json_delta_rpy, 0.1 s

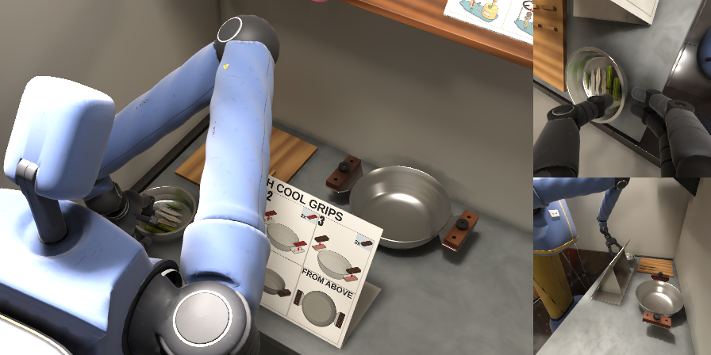R 510 222 65, 44 2 -90, -90 -4 -44, 28, tips 0 -26 176, 15 25 178, -15 24 178. Base. Camera -450 -597 1549, 61 31 -73, 44 -90 -1

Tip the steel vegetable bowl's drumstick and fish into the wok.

{"arm": {"position": {"x": 1.0, "y": 0.6, "z": -2.2}}}
